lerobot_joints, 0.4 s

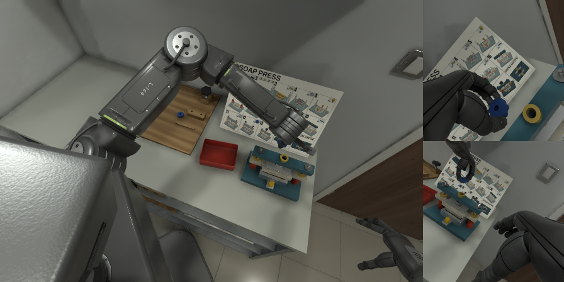R joints 62 54 -47 98 94 -69 -4, 542 -189 250, -10 26 -96, 72 68 12, 81, tips 13 -10 103, 18 89 104, 3 90 105, -11 90 102, -24 88 86. L joints 113 28 -120 98 70 -73 100, 588 135 213, -1 1 -100, -90 -44 0, 25, tips 12 -21 104, 21 -59 105, 5 -59 105, -8 -36 47, -18 -35 43. Torso joints 787. Base. Camera 187 -57 753, 29 47 -83, 88 -47 4
{"right_j1.pos": 61.9, "right_j2.pos": 53.9, "right_j3.pos": -47.4, "right_j4.pos": 98.1, "right_j5.pos": 94.5, "right_j6.pos": -68.6, "right_j7.pos": -4.1, "right_grip.pos": 100, "right_thumb_x.pos": 12.6, "right_thumb_y.pos": -10.3, "right_thumb_z.pos": 103.3, "right_index_x.pos": 17.7, "right_index_y.pos": 89.0, "right_index_z.pos": 104.3, "right_middle_x.pos": 3.3, "right_middle_y.pos": 89.5, "right_middle_z.pos": 105.3, "right_ring_x.pos": -10.5, "right_ring_y.pos": 89.9, "right_ring_z.pos": 102.2, "right_little_x.pos": -23.6, "right_little_y.pos": 87.9, "right_little_z.pos": 85.7, "left_j1.pos": 112.8, "left_j2.pos": 28.1, "left_j3.pos": -119.8, "left_j4.pos": 98.1, "left_j5.pos": 69.5, "left_j6.pos": -72.8, "left_j7.pos": 100.2, "left_grip.pos": 32, "left_thumb_x.pos": 12.1, "left_thumb_y.pos": -20.7, "left_thumb_z.pos": 104.1, "left_index_x.pos": 20.6, "left_index_y.pos": -58.8, "left_index_z.pos": 105.3, "left_middle_x.pos": 4.9, "left_middle_y.pos": -58.6, "left_middle_z.pos": 105.0, "left_ring_x.pos": -8.1, "left_ring_y.pos": -35.7, "left_ring_z.pos": 47.0, "left_little_x.pos": -18.2, "left_little_y.pos": -34.7, "left_little_z.pos": 42.8, "t1.pos": 786.9, "forward.pos": 0.0, "left.pos": 0.0, "turn_left.pos": 0.0}

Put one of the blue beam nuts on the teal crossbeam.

{"right_j1.pos": 61.7, "right_j2.pos": 54.0, "right_j3.pos": -47.4, "right_j4.pos": 98.2, "right_j5.pos": 94.5, "right_j6.pos": -68.4, "right_j7.pos": -4.1, "right_grip.pos": 100, "right_thumb_x.pos": 12.5, "right_thumb_y.pos": -10.3, "right_thumb_z.pos": 103.3, "right_index_x.pos": 17.8, "right_index_y.pos": 89.0, "right_index_z.pos": 104.3, "right_middle_x.pos": 3.3, "right_middle_y.pos": 89.5, "right_middle_z.pos": 105.3, "right_ring_x.pos": -10.6, "right_ring_y.pos": 89.9, "right_ring_z.pos": 102.2, "right_little_x.pos": -23.7, "right_little_y.pos": 87.8, "right_little_z.pos": 85.8, "left_j1.pos": 107.8, "left_j2.pos": 9.3, "left_j3.pos": -119.2, "left_j4.pos": 74.9, "left_j5.pos": 75.6, "left_j6.pos": -70.0, "left_j7.pos": 95.8, "left_grip.pos": 13, "left_thumb_x.pos": 13.2, "left_thumb_y.pos": -36.6, "left_thumb_z.pos": 99.8, "left_index_x.pos": 19.2, "left_index_y.pos": -50.5, "left_index_z.pos": 103.3, "left_middle_x.pos": 4.9, "left_middle_y.pos": -51.2, "left_middle_z.pos": 102.7, "left_ring_x.pos": -8.1, "left_ring_y.pos": -35.9, "left_ring_z.pos": 46.8, "left_little_x.pos": -17.8, "left_little_y.pos": -34.0, "left_little_z.pos": 43.4, "t1.pos": 788.2, "forward.pos": -0.1, "left.pos": 0.1, "turn_left.pos": 0.0}
